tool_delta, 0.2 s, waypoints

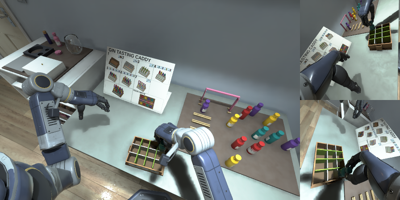R 55 591 242, 1 100 0, -63 1 77, 15, tips 15 28 124, 24 58 125, 6 58 125, -10 43 56, -22 42 51. L -249 527 352, 0 100 0, -92 0 -39, 96, tips 15 12 123, 21 -106 124, 4 -106 125, -13 -107 122, -28 -104 102. Base. Camera 710, 0 78 63, 100 0 0

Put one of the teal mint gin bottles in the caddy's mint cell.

R500500506500500500485t500512497i498496498m499493497r501499500l500500500 L500499500500500498500 B501500500
